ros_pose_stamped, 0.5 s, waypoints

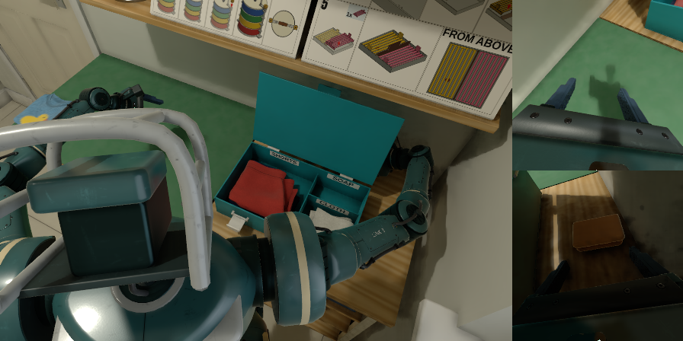R 497 -542 786, 51 60 -62, 78 -63 4, 110. L 648 86 910, 34 -64 -69, -90 0 -44, 77. Base. Camera -138 -127 1679, 57 -7 -82, -11 -99 1
right_pose: {position: {x: 0.4972, y: -0.5416, z: 0.7861}, orientation: {x: -0.808, y: -0.395, z: -0.402, w: 0.173}}
right_gripper: {position: 0.1095}
left_pose: {position: {x: 0.6482, y: 0.0856, z: 0.9097}, orientation: {x: 0.595, y: -0.700, z: 0.385, w: 0.087}}
left_gripper: {position: 0.0772}
base: {forward: 0.0000, left: 0.0000, turn_left: 0.000}

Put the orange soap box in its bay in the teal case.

right_pose: {position: {x: 0.5398, y: -0.5039, z: 0.7845}, orientation: {x: -0.805, y: -0.382, z: -0.411, w: 0.191}}
left_pose: {position: {x: 0.6483, y: 0.0857, z: 0.9099}, orientation: {x: 0.595, y: -0.700, z: 0.385, w: 0.087}}
base: {forward: -0.0001, left: -0.0001, turn_left: 0.000}
